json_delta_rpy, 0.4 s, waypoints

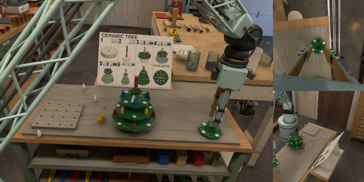R 395 -746 95, 0 1 -100, -97 24 1, 56. Camera -282 -390 613, 85 -3 -52, 0 -100 6

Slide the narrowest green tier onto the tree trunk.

{"arm": {"position": {"x": 1.0, "y": -0.1, "z": -18.0}, "rotation": {"roll": -0.4, "pitch": 0.0, "yaw": 0.0}}}
